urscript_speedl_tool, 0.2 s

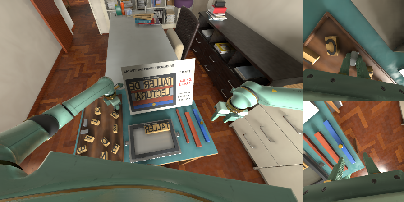R 345 524 246, 0 100 0, 99 0 -13, 50. L -230 628 385, 0 100 0, 68 0 -74, 17. Base. Camera 654, 0 83 56, 100 0 0

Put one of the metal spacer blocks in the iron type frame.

speedl(in_tool([0.000, 0.000, 0.000, 0.00, 0.00, 0.00]), a=5) # right
rq_move(140) # right
speedl(in_tool([0.001, -0.001, -0.011, 0.00, 0.00, 0.00]), a=5) # left
rq_move(255) # left
set_base([0.000, 0.000, 0.00])
